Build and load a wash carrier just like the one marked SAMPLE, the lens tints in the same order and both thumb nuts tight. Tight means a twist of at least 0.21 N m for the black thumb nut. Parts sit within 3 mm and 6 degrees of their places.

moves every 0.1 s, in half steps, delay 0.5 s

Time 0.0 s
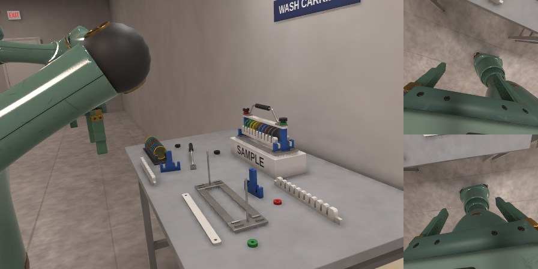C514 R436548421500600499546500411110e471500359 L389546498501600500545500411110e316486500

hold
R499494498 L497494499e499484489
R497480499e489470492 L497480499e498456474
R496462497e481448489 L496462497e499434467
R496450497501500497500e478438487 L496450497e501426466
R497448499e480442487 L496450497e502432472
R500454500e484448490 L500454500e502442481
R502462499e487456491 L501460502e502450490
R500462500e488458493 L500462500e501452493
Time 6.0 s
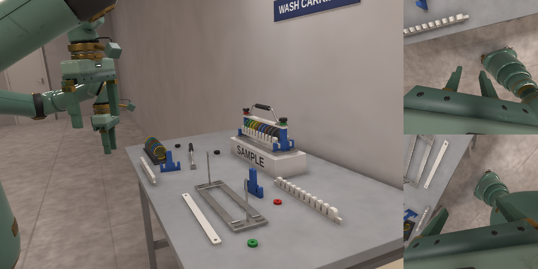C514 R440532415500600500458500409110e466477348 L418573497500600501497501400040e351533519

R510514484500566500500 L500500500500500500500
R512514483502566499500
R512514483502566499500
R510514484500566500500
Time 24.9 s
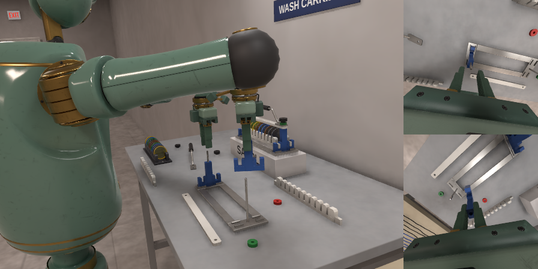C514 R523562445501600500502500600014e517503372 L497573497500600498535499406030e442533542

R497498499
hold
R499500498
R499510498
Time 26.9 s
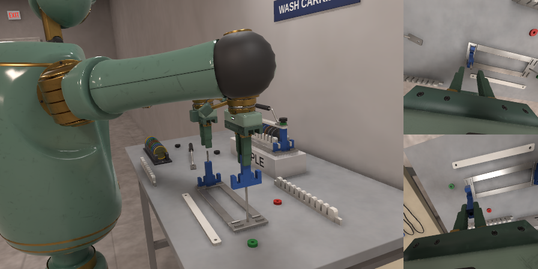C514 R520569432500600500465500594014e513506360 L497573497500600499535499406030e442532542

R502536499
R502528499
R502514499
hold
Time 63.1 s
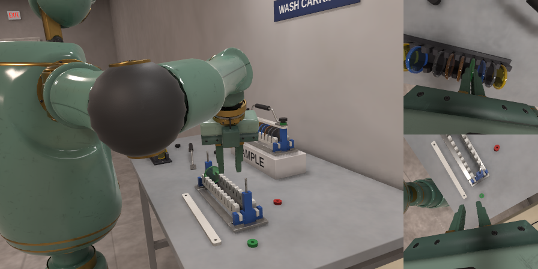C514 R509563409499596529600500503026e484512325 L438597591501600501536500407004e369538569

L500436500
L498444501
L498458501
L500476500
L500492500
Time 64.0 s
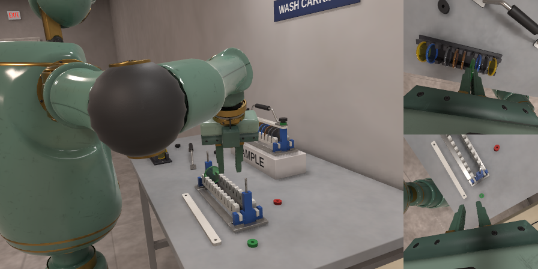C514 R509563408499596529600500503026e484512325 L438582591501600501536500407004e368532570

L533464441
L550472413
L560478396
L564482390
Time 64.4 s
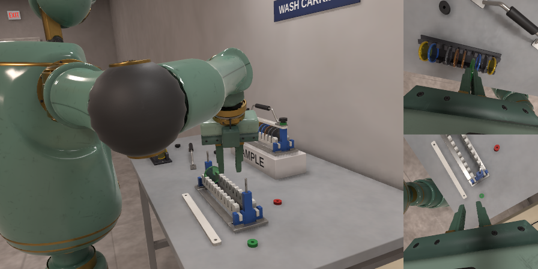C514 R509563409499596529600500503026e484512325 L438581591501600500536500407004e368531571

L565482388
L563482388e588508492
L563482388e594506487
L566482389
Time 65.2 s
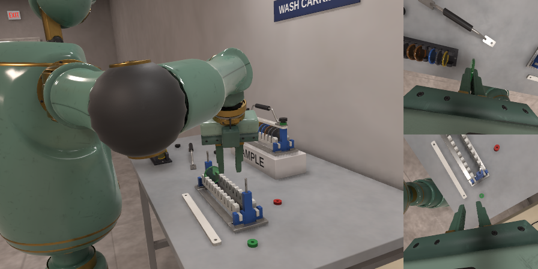C514 R509563409499596529600500503026e484512325 L461570552500600501536501407004e390532571

L564484390e598490436
L566482389
L566482389
L562486391e579486416
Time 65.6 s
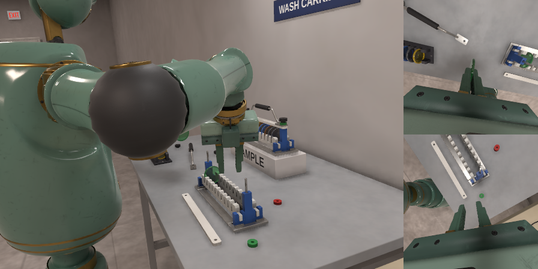C514 R509563409499596529600500503026e484513325 L475567529500600501536501407004e413530566

L554500406498502496500e561504421
L544520422e543520429
L530556447e523548446
L520586468497500499500e506570462
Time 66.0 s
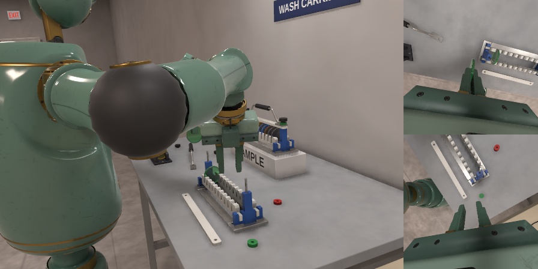C514 R509563409499596529600500503026e484513325 L489563505499600501536501407004e434526553

L511584486e493568477
L504562496e489552487
L498532501
L498512501
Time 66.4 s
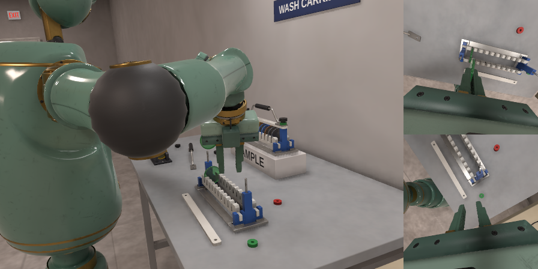C514 R509563408499596529600500503026e484512325 L500565486500600501535501406004e448525536

hold
hold
L498514501
L498528501500502500500
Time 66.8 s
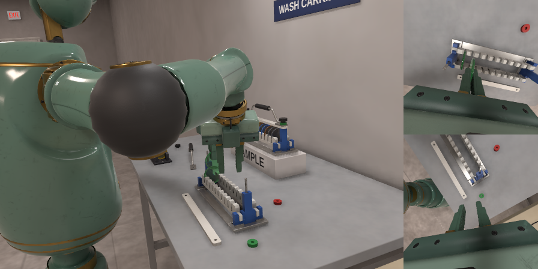C514 R509563408499596529600501503026e484513325 L502580483500600500535500406004e448537529

L500534500
L500532500
L499530498
L497528499
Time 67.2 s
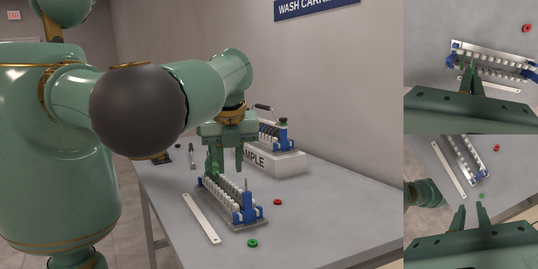C514 R509563408499596529600500503026e484513325 L502581483500600500535500406004e448539529

L498526501
L500524500
L500514500
hold
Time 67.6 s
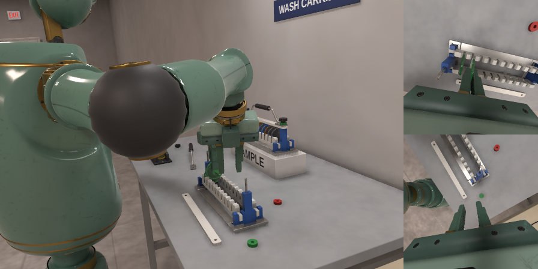C514 R509563408499596529600500503026e484513325 L502589483500600500535500406004e446543528

hold
L497502499500500500514
L497502499500500500510
hold
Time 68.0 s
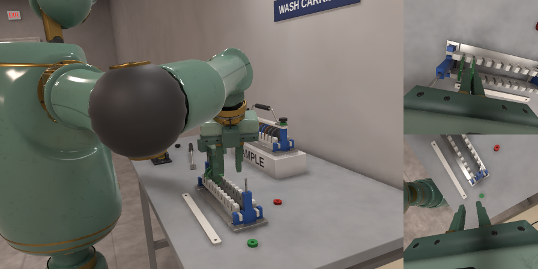C514 R509563408499596529600500503026e484513325 L502594484500600500535500406004e445547527

hold
L500486500
L500464500
L499440503
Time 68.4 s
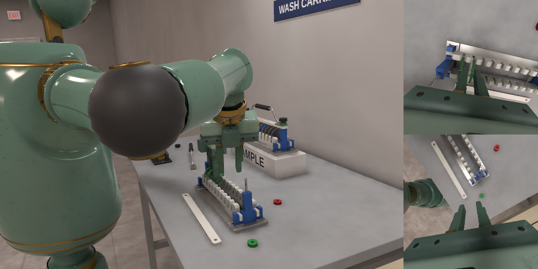C514 R509563408499596529600500503026e484513325 L502594484500600500534500406015e445547527

L497422504e512454514
L492414515
L483416533
L470438557
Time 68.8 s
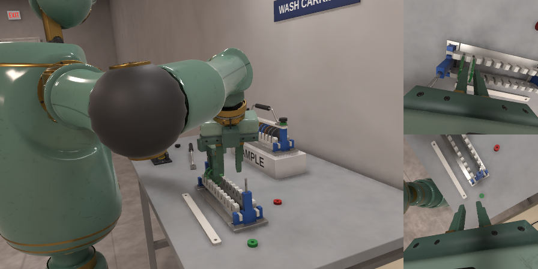C514 R509563408499596529600500503026e484513325 L502592483500600500535500406014e445547527

L456472582e456484573
L444498599501498502500e435506581
L440508608e422514581
L440510612e415514576
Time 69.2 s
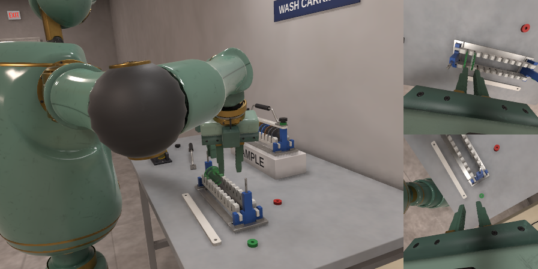C514 R509563408499596529600500503026e484512325 L501576485501600500534500406014e447537531

L438512613e409514569
L436514614e403512561
L438512613e403510552
L439512615e403508543
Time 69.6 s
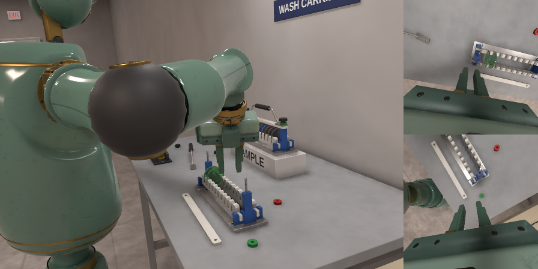C514 R509563409499596529600501503026e484513325 L491570503501600500535500406014e439532546

L439512615e404504536
L438512613e404504527
L438512613e410502520
L438512613e416498515
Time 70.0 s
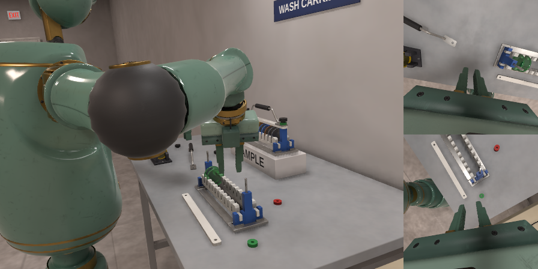C514 R509563409499596530600501503026e484513325 L478573527501600500535500406014e420535561

L440512612e422494510
L439510611e429492506
L437510612e439492503
L439512611501498502500
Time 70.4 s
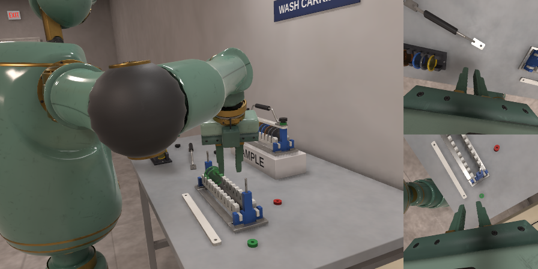C514 R509563409499596530600500503026e484512325 L465575551501600500535500406014e399537568

L440510612
L440510612
L440510612
L441510610
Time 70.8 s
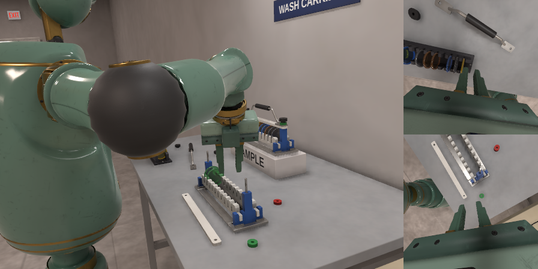C514 R509563408499596529600501503026e484512325 L452578575501600500535500406014e382536571

L446510603
L454508587
L465506564
L479504539
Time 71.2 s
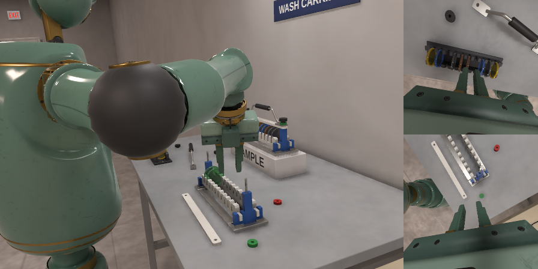C514 R509563409499596529600500503026e484513325 L439580599500600500536499407014e373534571

L495500516
hold
L502500499
hold
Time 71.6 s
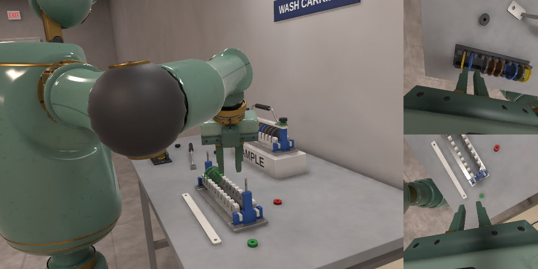C514 R509563409499596529600500503026e484513325 L428582618501600499536499407014e373533571

L499510498
L501528497502500499500
L502544499
L500550500
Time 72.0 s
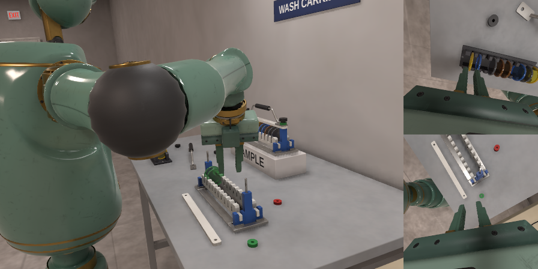C514 R509563409499596529600500503026e484513325 L426582623501600500536500407014e375533571

L500548500
L499542498
L499528498
L498512501
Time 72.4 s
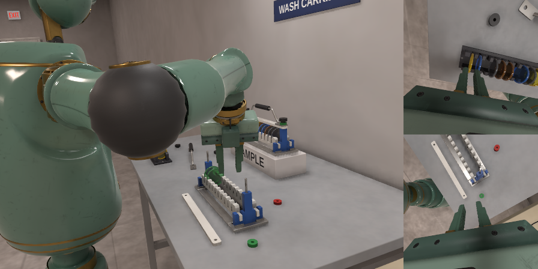C514 R509563408499596529600500503026e484513325 L426586623501600501536501407014e375534571

L500502500
hold
L500498500500498500486
hold
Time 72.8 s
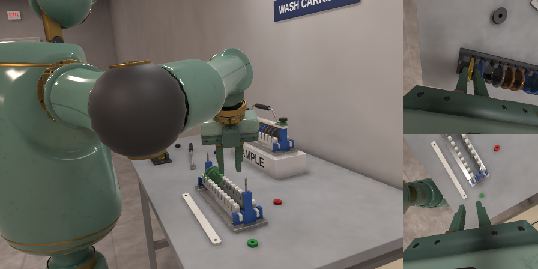C514 R509563409499596529600500503026e484513325 L426596623501600501536501407014e376538570

hold
hold
L499490498
L499472498
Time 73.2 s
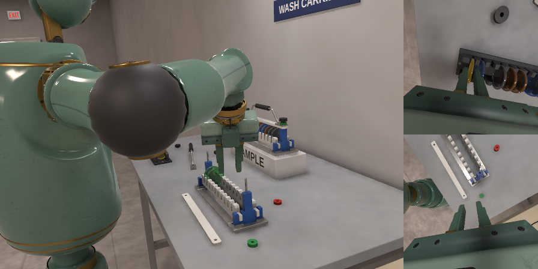C514 R509563409499596529600500503026e484513325 L426597623501600501536501407011e376539569

L500452500
L500438500
L500438500
L500450500
L500468500
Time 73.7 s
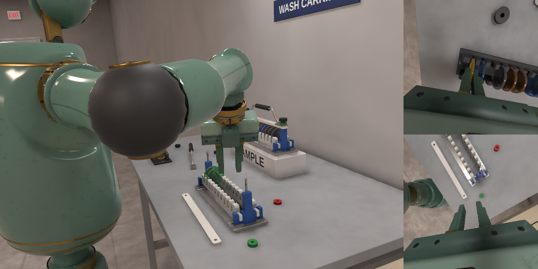C514 R509563409499596529600500503026e484513325 L426596623501600501537501407004e376539569

L500486500
hold
hold
L505482487
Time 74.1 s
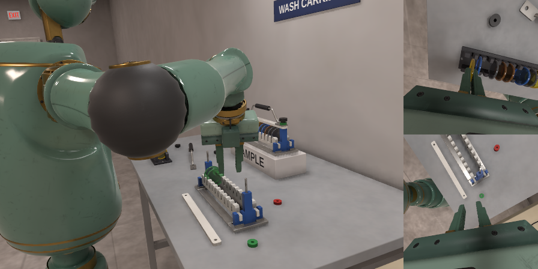C514 R509563408499596529600500503026e484513325 L426585623501600501537501407004e375534571

L514466471
L531466440
L546474413
L554482393
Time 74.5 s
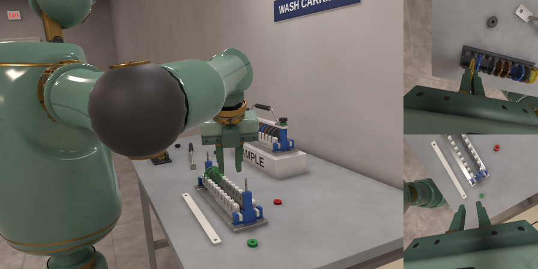C514 R509563409499596529600500503026e484513325 L426581623501600501537501407004e375533571

L558486387497502499500
L561488385
L561486385
L561486385e545512500
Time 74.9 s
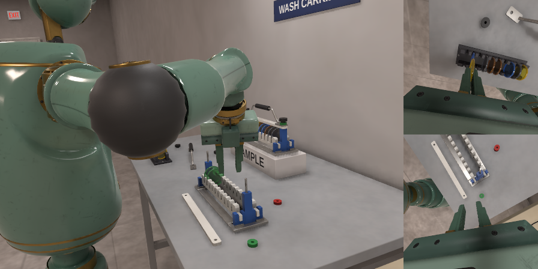C514 R509563409499596529600500503026e484513325 L430576616501600502537501407004e373531571

L561486385
L559486386
L559486386
L561488385
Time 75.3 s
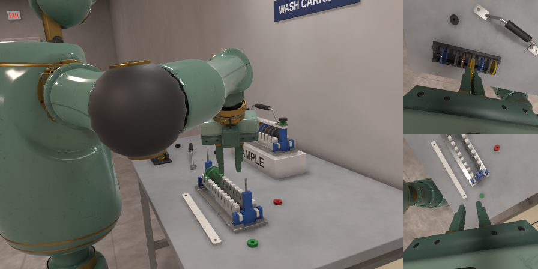C514 R509563408499596529600500503026e484513325 L442573593501600502536501407004e373531572

L561486385e587500486
L559486386e590500480
L559486386e594494474
L559486386e595488466
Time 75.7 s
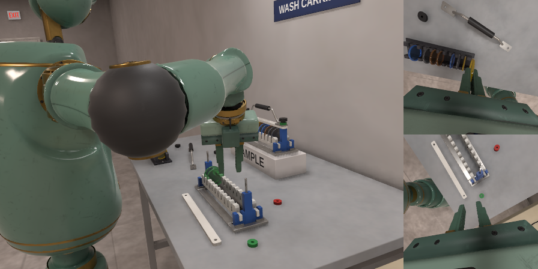C514 R509563409499596529600500503026e484513325 L455570569501600501536501407004e384532572

L559486386497502499500e597486457
L559486386e595486448
L559486386e593486440
L560486388e591486432
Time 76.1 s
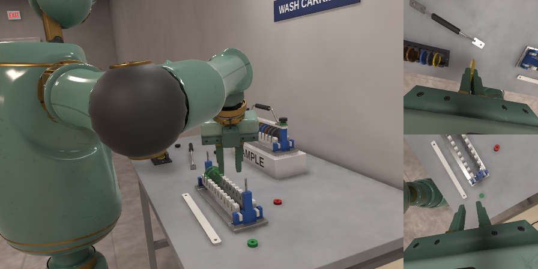C514 R509563409499596529600500503026e484513325 L468567545500600501536501407004e403531569

L560486388e587486423
L560488388e579486416
L557490389e571488409
L550504404e555502417
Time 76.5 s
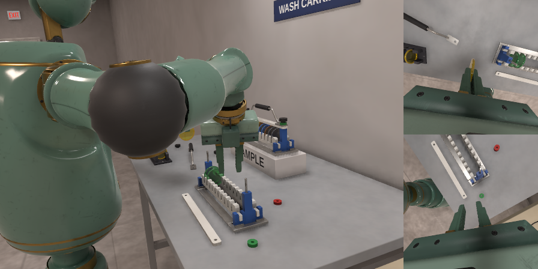C514 R509563409499596529600500503026e484512325 L481565521500600500535500406004e423528560

L540524422e538520428
L528560448e518548446
L518584469e501570462
L508582485
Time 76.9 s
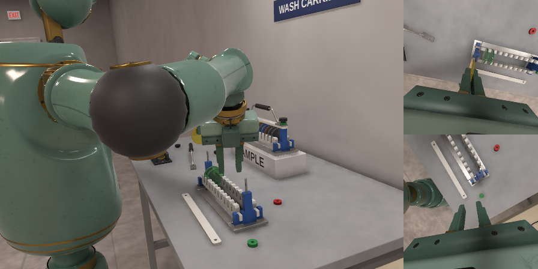C514 R509563409499596529600500503026e484513325 L494562497499600500535500406004e442525544

L504562494
L500534500
hold
hold
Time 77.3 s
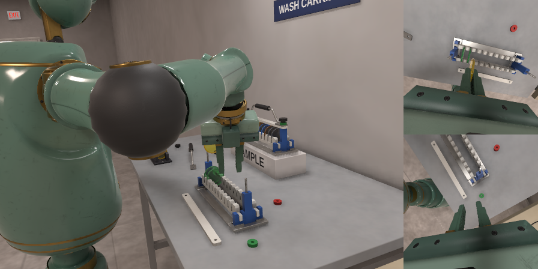C514 R509563408499596529600500503026e484512325 L503568480500600500535500406004e451528528

hold
hold
L500514500500502500500
L500528500
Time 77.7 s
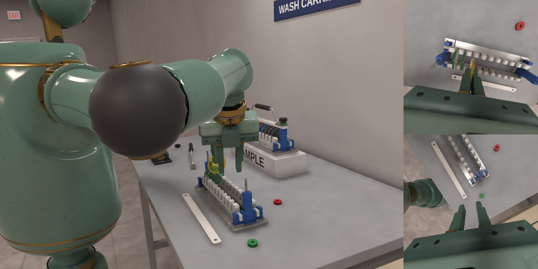C514 R509563408499596529600500503026e484513325 L504581478500600500535500406004e450538524

L500532500
L500530500
L500528500
L500528500
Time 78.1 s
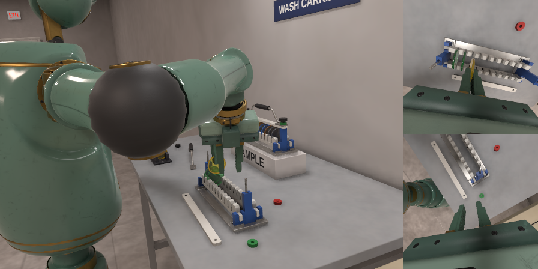C514 R509563408499596529600500503026e484513325 L504581478500600500535500406004e450538525

L498526501
L497522499
L499514498
hold
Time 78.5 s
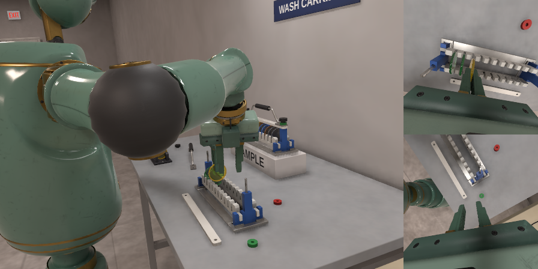C514 R509563408499596529600500503026e484513325 L504588478500600500534500406004e449542523

hold
hold
L498502501499500498514
L498502501499500498510
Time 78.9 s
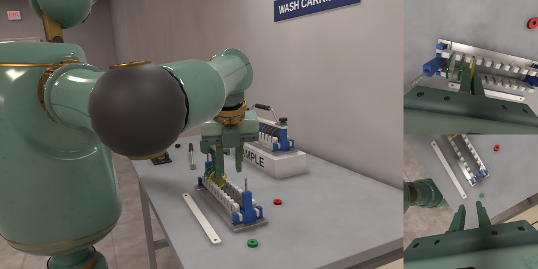C514 R509563408499596529600500503026e484513325 L504594478500600500534500406004e448546523

hold
hold
L499492498
L500472500
L499448503e510472506
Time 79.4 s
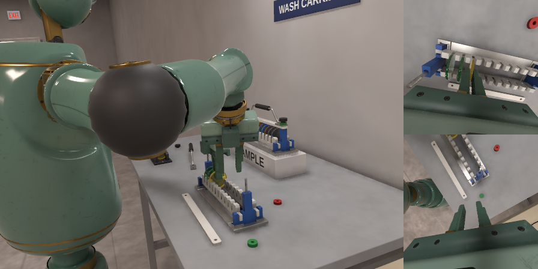C514 R509563408499596529600500503026e484513325 L504594478501600500534500406018e448546522

L496422506e512456516
L488406517e511440530
L471410546501498502500e495434558
L454424574e475444580
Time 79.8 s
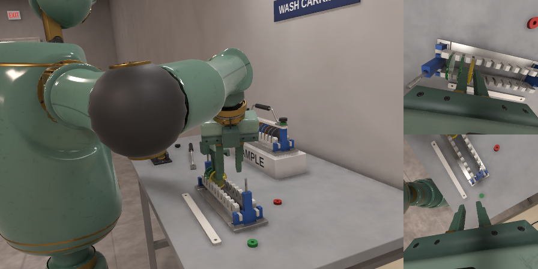C514 R509563408499596529600500503026e484513325 L504594478501600500534500406014e447546523

L441452596e450468594
L433478609e432488596
L431502612e418504592
L429516613e408514584
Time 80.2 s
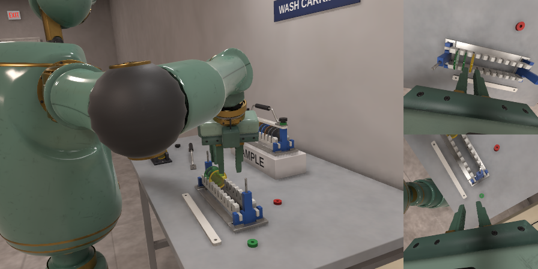C514 R509563408499596529600501503026e484513325 L503579480502600500534499406014e449537527

L431522612e403520570
L431522612e399520561
L430524611e394520552
L430524611501498502500e393514544
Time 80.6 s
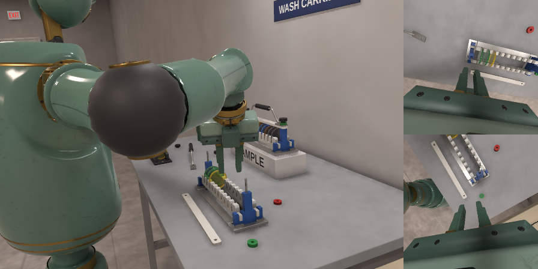C514 R509563409499596530600501503026e484512325 L492567498502600500535499406014e440530546

L431524612e392512534
L431524612e393512524
L431524612
L432524610
